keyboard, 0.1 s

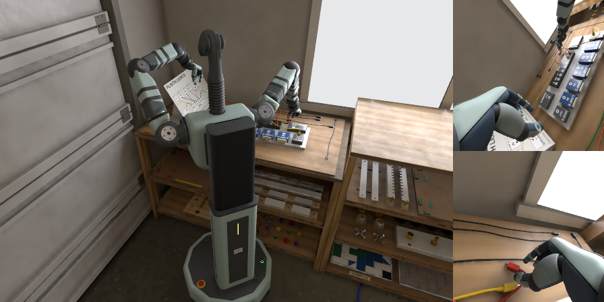R 385 940 1667, -30 92 25, 85 14 50, 11, tips 13 22 105, 13 56 105, 6 37 63, -8 34 56. L -172 617 1503, 0 100 -1, -59 -1 -81, 13, tips 13 -21 104, 13 -57 105, 5 -37 62, -9 -34 55. Base. Camera 996, -2 58 81, 100 3 0

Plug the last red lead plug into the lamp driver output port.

R> a2 f6 w1
